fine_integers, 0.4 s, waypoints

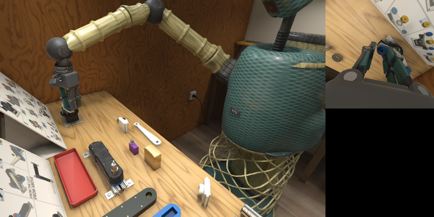R 900 -270 113, 1 -1 -100, 66 -75 2, 30. Base. Camera 814 501 485, -37 -79 -49, -92 40 4
89972,-27006,11298,29261,10946,66,2980,0,0,0

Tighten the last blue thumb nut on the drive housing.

90829,-27258,11411,29306,10944,-32,2863,-14,0,12
